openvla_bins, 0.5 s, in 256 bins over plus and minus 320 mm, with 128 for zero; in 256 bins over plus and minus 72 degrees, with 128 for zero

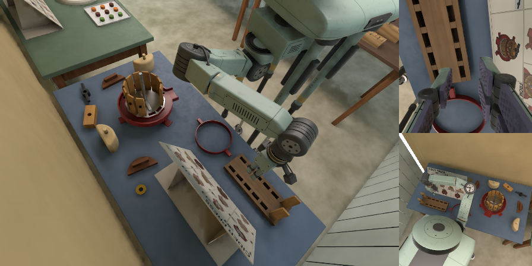R 194 126 675, -13 48 87, -87 37 -33, 30. Base. Camera 840, 12 -49 -86

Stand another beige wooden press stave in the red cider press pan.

165 166 119 129 122 116 64 128 128 128
